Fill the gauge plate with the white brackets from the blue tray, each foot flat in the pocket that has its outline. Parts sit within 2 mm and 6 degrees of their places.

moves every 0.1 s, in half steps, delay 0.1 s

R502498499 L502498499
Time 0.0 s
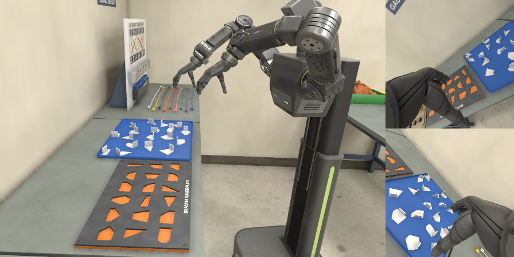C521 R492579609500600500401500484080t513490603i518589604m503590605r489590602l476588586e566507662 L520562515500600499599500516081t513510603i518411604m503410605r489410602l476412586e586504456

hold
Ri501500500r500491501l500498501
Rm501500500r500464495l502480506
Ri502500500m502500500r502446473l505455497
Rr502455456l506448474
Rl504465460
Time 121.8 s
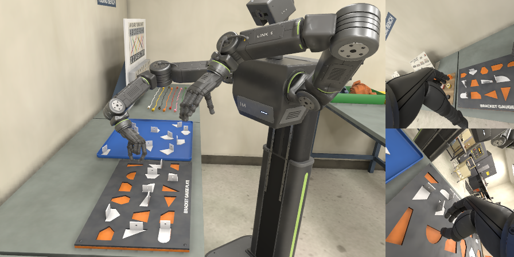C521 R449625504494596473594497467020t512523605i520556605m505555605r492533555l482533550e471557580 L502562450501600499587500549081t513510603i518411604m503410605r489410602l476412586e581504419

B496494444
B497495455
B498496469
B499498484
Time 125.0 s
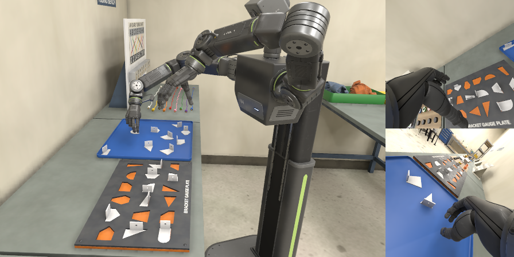C521 R437625575504600499493499400020t512523605i520556605m505555605r492533555l482533550e495552629 L490562469500600499594500534081t513510603i518411604m503410605r489410602l476412586e565504424

R487498561499548487500
R488498560497548486500
R488498560497548486500
R488498560498548488500
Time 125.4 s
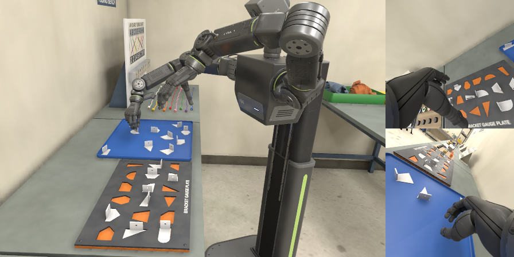C521 R435625584511599496467500406020t512523605i520556605m505555605r492533555l482533550e499552633 L490562469500600499594500534081t513510603i518411604m503410605r489410602l476412586e565504424

R487498563496548489500
R487498563496548489500
R487498563493550488500
R489498562494548489500
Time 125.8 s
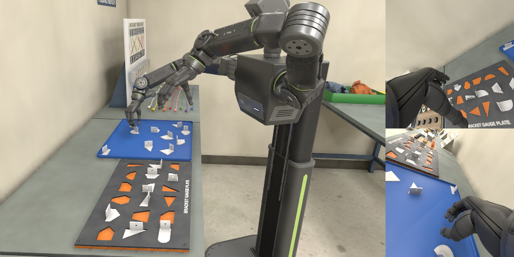C521 R432625594516598490443501418020t512523605i520556605m505555605r492533555l482533550e503552636 L490562469500600499594500534081t513510603i518411604m503410605r489410602l476412586e565504424

R489498566492548490500
R487500567493544492500
R491510555495532493500
R493522539
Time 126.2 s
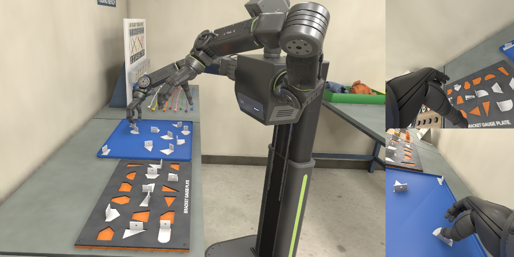C521 R430625604518597482425501434020t512523605i520556605m505555605r492533555l482533550e506553639 L490562469500600499594500534081t513510603i518411604m503410605r489410602l476412586e565504424

R497522520
hold
hold
hold
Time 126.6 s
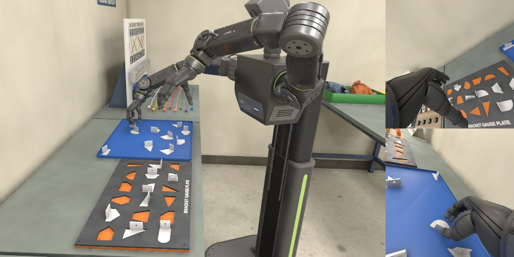C521 R430628607518597481423502437020t512523605i520556605m505555605r492533555l482533550e505554638 L490562469500600499594500534081t513510603i518411604m503410605r489410602l476412586e565504423

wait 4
R503498497
hold
hold
R504496499
hold
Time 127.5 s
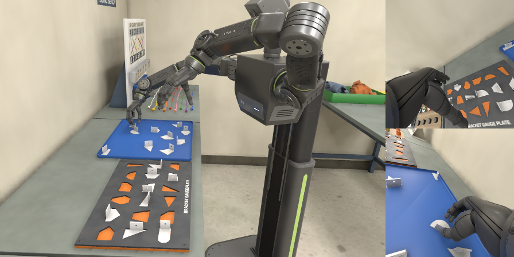C521 R430628607518597481423502436020t512523605i520556605m505555605r492533555l482533550e505554638 L490562469500600499594500534081t513510603i518411604m503410605r489410602l476412586e565504423

hold
R502510499t500506500i500496500m500495500
R502522499498502501500
R502532499i500495500m500495500
R502532499t500505500i500495500m500495500
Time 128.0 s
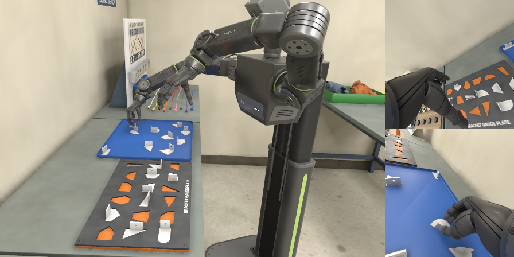C521 R430631607518596480422501437010t513528605i520552605m505551605r492533555l482533550e504556638 L490562469500600499594500534081t513510603i518411604m503410605r489410602l476412586e565504423

R502528499501500502500t500505500i500495500m500495500e495522493
R502520499t500505500i500495500m500495500
Rt500505500i500495500m500494500
Rt500505500i500495500m500499500
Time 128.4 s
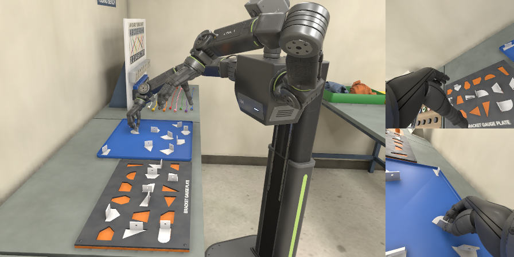C521 R430635607517597481422501437001t513533605i520546605m506546606r492533555l482533550e504558637 L490562469500600499594500534081t513510603i518411604m503410605r489410602l476412586e565504424

Rt500503499i500499500m500498499
R504500499t501509496i499498498m499496497r500501499l500500499
Rt501513494i498495497m499493496r500500498l500500498
R504496499t502515494i498494497m499493496r500500497l501500498
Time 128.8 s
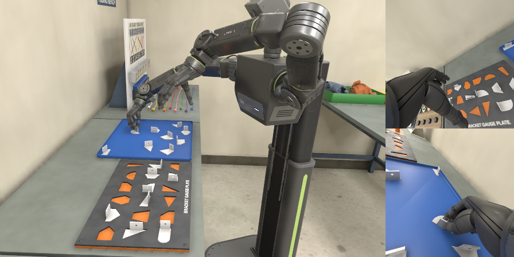C521 R430635607517597481422501437000t513534604i520545605m505546605r492534554l482533549e504558637 L490562469500600499594500534081t513510603i518411604m503410605r489410602l476412586e565504424

R504476499t502514495l501500498
R504452494r500500498l501501498
R507428474500502500500r500500498l500500498
R511416449498506501500t501513495r500500498l500500498
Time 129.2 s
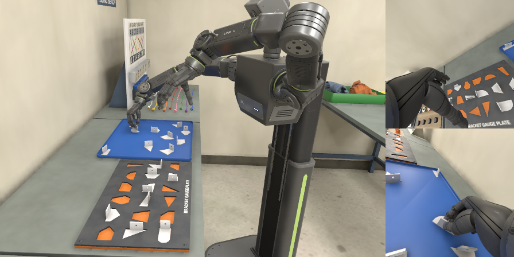C521 R430630606517597481422501437000t513535604i519546605m505545605r492534552l483534546e506556639 L490562469501600499594500534081t513510603i518411604m503410605r489410602l476412586e565504424

R519432414496514501500
R523458386495520504500r500500498l500500498
R527480368495526504500
R530490358493528505500e484484491
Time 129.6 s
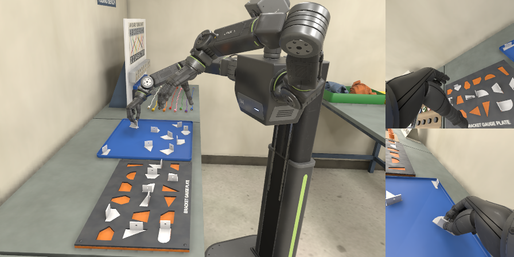C521 R433622591514597479417500445000t512535604i519546605m505545605r492533549l482533544e509553641 L490562469501600499594500534081t513510603i518411604m503410605r489410602l476412586e565504424

R530492354491528505500r500501499l500501499e470482482
R532494353491528505500
R534496352492528507500
R532496353492528507500r499501499l500501499
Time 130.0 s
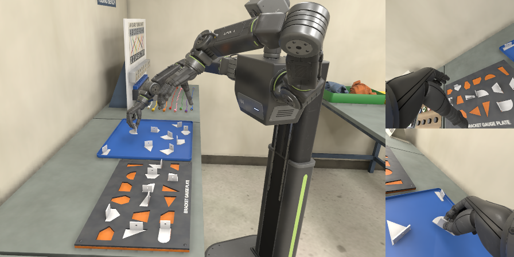C521 R437622568508596474409496458000t512535604i519546605m505545605r492534548l482534544e504551637 L490562469501600499594500534081t513510603i518411604m503410605r489410602l476412586e565504424

R530494354493528509500
R528494353493530509500
R528494353493530509500e433532418
R530494354493530509500r500501499e429530403
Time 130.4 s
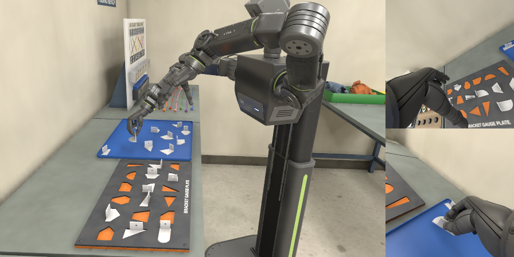C521 R441622544500596471404492473000t512535604i519546605m505545605r491535548l482535543e494555627 L490562469500600499594500534081t513510603i518411604m503410605r489410602l476412586e565504424

R530496354493530509500
R530496354493530509500
R530496354495530508500e441536360
R533498355495530508500e448526346
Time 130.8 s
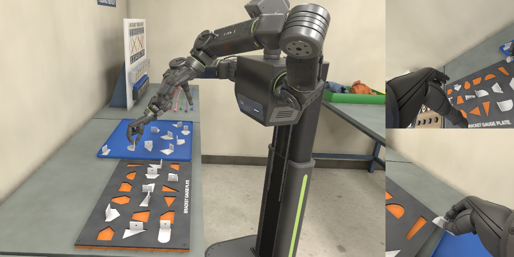C521 R445621521491595469401487489000t512535604i519546605m505545605r491536547l482535543e483560609 L490562469500600499594500534081t513510603i518411604m503410605r489410602l476412586e565505424

R532498358497530508500e459522336
R531500360497528508500e473524339
R529512378498522507500e488530355
R525528401498516505500
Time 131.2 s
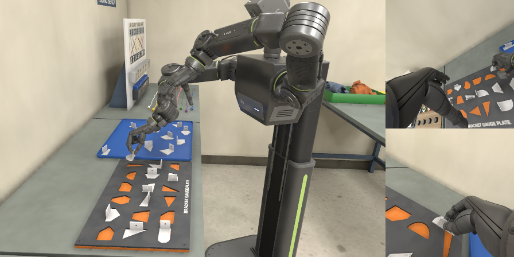C521 R449622499483594469402483505000t512535604i519546605m505545605r491536547l482535543e478564584 L490562469500600499594500534081t513510603i518411604m503410605r489410602l476412586e565504424

R517540438
R509544467499504503500
R505534490
hold
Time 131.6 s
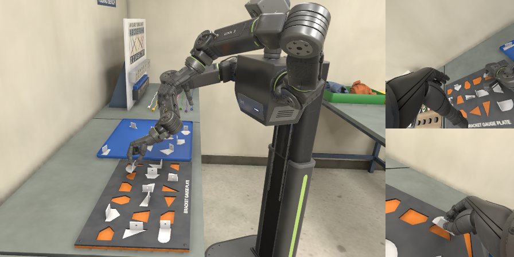C521 R451628490480593470402482509000t512535604i519546605m505545605r491536547l482535543e479569574 L490562469500600499594500534081t513510603i518411604m503410605r489410602l476412586e565504424

hold
hold
hold
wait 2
R500498504
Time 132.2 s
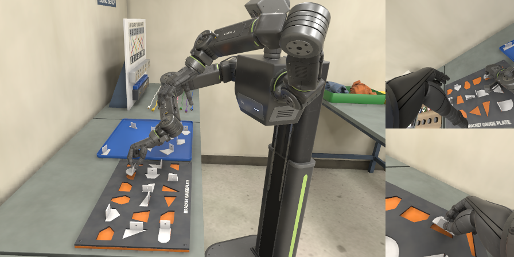C521 R451629491480593470402482509000t512535604i519546605m505545605r491536547l482535543e479570574 L490562469500600499594500534081t513510603i518411604m503410605r489410602l476412586e565504424

hold
hold
hold
R501500502
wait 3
